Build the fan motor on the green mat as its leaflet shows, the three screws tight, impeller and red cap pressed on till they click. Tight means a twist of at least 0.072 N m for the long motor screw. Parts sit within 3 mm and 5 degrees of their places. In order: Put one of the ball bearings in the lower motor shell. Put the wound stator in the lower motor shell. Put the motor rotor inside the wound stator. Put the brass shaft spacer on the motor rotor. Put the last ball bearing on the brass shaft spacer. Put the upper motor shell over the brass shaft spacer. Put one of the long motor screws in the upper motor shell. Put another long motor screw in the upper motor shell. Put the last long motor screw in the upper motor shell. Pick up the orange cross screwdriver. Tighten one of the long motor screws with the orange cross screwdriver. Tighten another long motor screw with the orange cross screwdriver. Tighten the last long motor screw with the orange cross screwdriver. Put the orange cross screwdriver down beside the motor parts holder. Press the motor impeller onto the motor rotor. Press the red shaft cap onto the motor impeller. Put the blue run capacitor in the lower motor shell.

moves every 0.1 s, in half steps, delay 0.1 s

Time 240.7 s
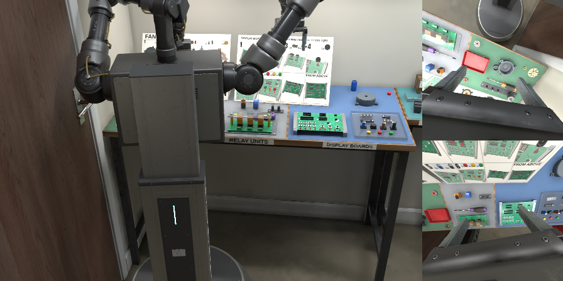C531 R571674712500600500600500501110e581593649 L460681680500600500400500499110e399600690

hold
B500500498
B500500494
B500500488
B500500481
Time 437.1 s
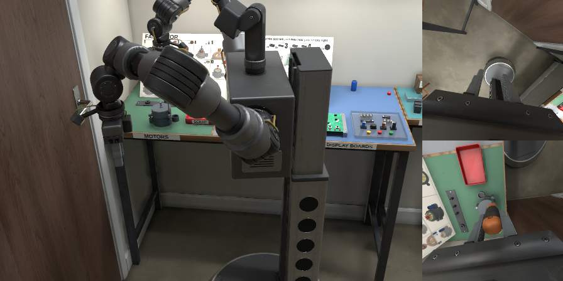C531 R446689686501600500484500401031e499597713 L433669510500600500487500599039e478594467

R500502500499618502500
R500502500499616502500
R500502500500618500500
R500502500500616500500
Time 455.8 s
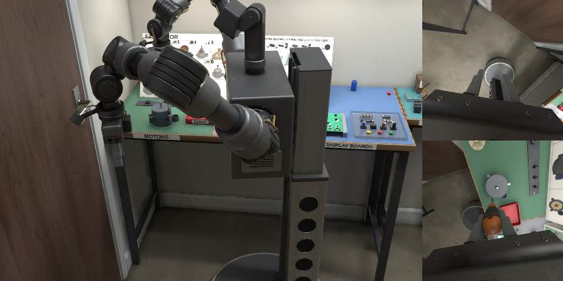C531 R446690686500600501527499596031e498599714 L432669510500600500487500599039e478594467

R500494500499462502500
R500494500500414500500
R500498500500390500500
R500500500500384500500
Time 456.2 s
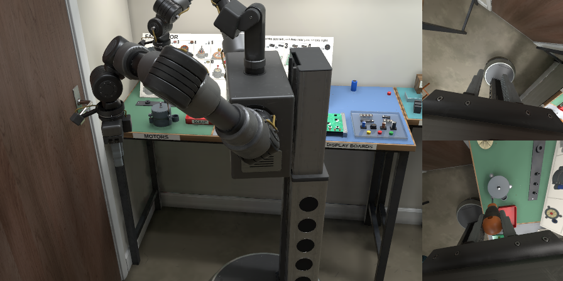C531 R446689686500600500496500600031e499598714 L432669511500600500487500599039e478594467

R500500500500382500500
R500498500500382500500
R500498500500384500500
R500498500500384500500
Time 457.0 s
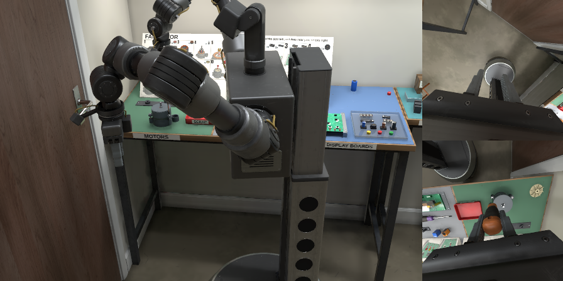C531 R446689686500600500400500492031e500597713 L432669511500600500487500599039e478594467

R501498498500384500500
R501500498500384500500e499502502
R501500498500382500500
R500500500500388500500
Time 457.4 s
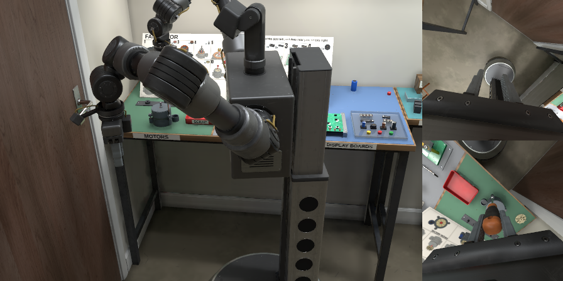C531 R446689686500600500436500423031e500597712 L432669510500600500487500599039e478594467

R500498500500426500500
R500498500500470500500
R500498500500494500500
hold
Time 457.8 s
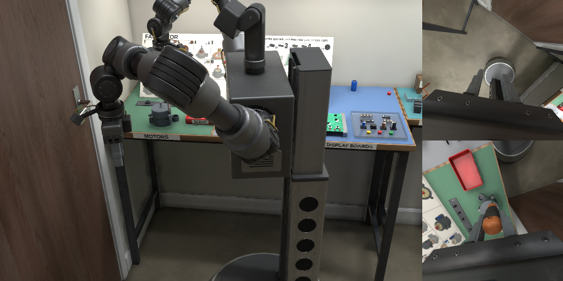C531 R446689686500600500474500404031e499597712 L432669511500600500487500599039e478594467

hold
R504500498
R505502496
R505500496
R503500499
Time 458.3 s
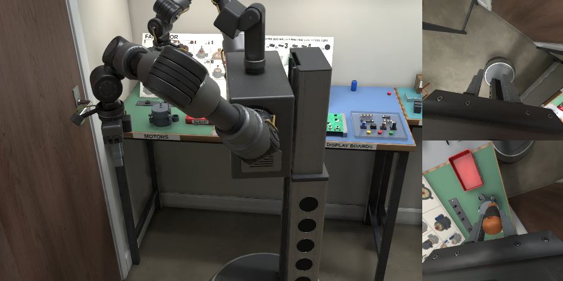C531 R446689685500600500474500403031e500597712 L432669511500600500487500599039e478594467

R503504499
R500508500498504499500
R500508500498524499500
R499504502498546499500
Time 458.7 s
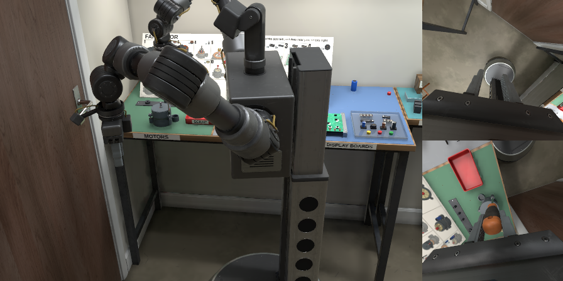C531 R446690685500600500472500404031e500597712 L432669511500600500487500599039e478594467

R499504502498562499500
R499504502498564499500
R499504502500556500500
R499506502500548500500
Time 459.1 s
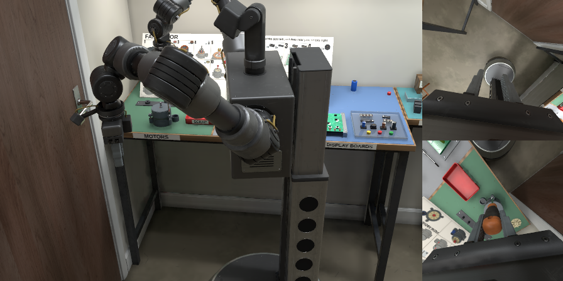C531 R446690686500600500437500422031e499597713 L432669510500600500487500599039e478594466

R499506502500540500500
R499504502500540500500
R499504502500540500500
R499504502500540500500
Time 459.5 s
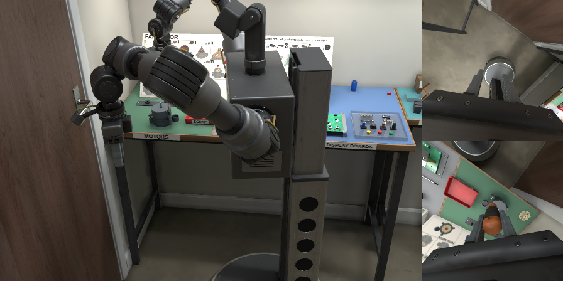C531 R446690686500600500418499443031e499597713 L433669510500600500487500599039e478594466

R499504502500540500500
R500504500500540500500
R500504500501540498500
R500504500501540498500
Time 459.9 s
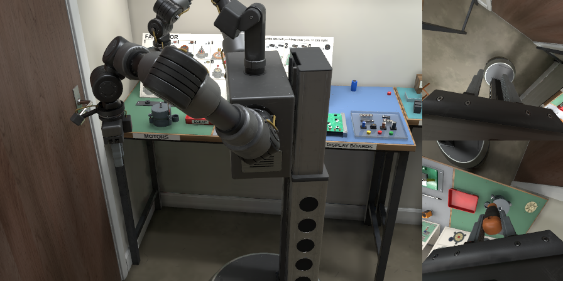C531 R446690686499600500406499467031e499598713 L433669510500600500486500599039e478594467

R499506502498540499500
R501506503498540499500
R502506501500540500500
R500506500500540500500
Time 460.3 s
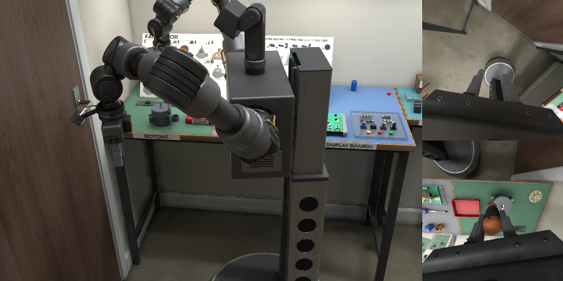C531 R446690686500600500400500493031e499598713 L433669510500600500487500599039e478594467

R500506500501540498500
R499506502499540497500
R500506500498540499500
R502506501498542499500
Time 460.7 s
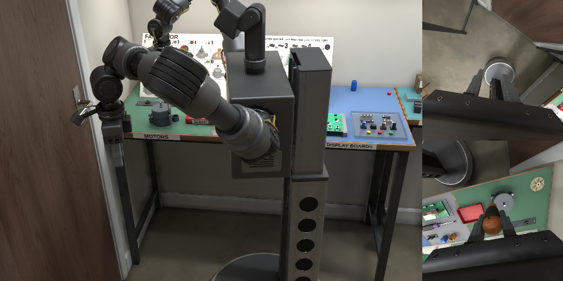C531 R446690686500600500402500520031e499597713 L432669510500600500487500599039e478594467

R500506500498540499500
R500506500498540499500
R500506500498540499500
R500506500498540499500
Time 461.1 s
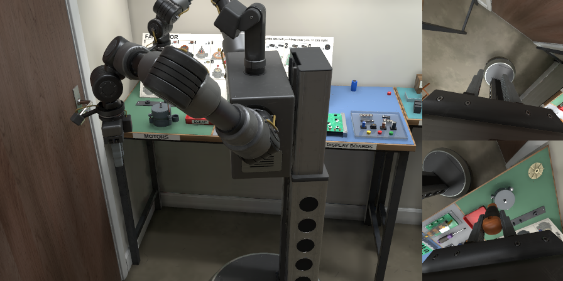C531 R446690686499600500411499546031e499598713 L433669510500600500487500599039e478594467

R500506500498540499500
R500506500498538499500
R500506500498532499500
R500506500498522499500
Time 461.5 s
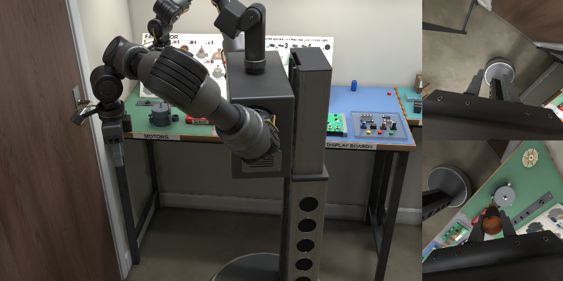C531 R446690686499600500426499567031e499598713 L433669510500600500487500599039e478594467

R500506500498516499500
R500500500500500500500
hold
hold
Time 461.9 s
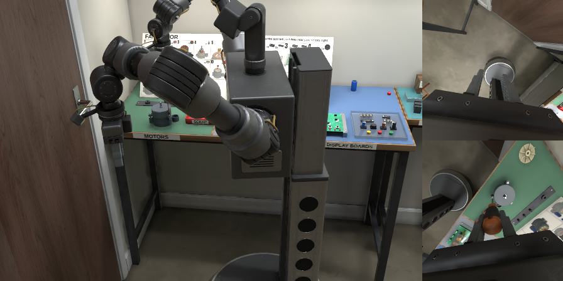C531 R446690686499600501430499571031e499598713 L432669510500600500487500599039e478594467

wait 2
R500500500500502500500
R499500502500508500500
R499500502500516500500
R499500502500514500500
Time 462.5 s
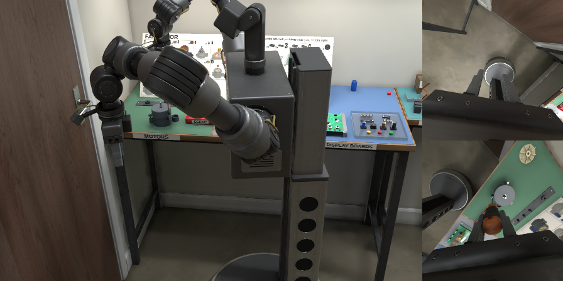C531 R446690686500600500431499572031e499598713 L432669511500600500487500599039e478594467

hold
hold
R500502500500510500500
R501502498500520500500
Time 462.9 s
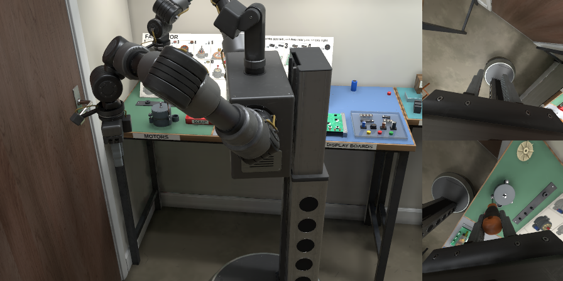C531 R446690686500600500435500576031e499598713 L432669510500600500487500599039e478594467

hold
R500502500500508500500
hold
hold
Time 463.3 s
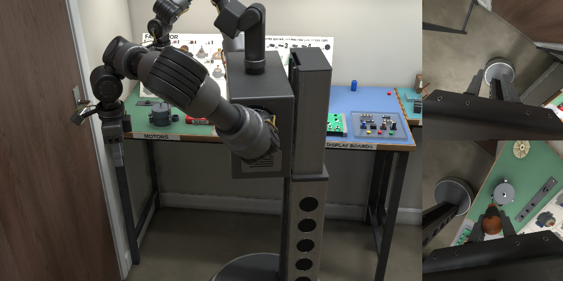C531 R446690686500600500442499581031e499598713 L432669510500600500487500599039e478594467

hold
R500502500500510500500
R501502498500518500500
R501502498500516500500
R502502501500508500500
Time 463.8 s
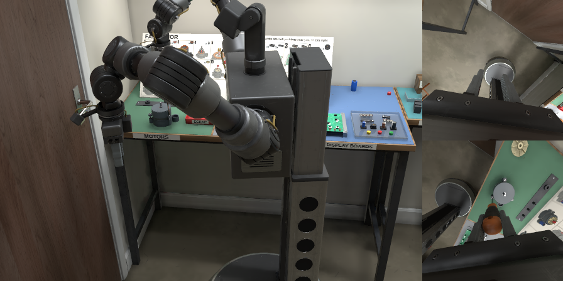C531 R446690686500600500447499585031e499598713 L432669510500600500487500599039e478594467

hold
hold
R500502500
hold
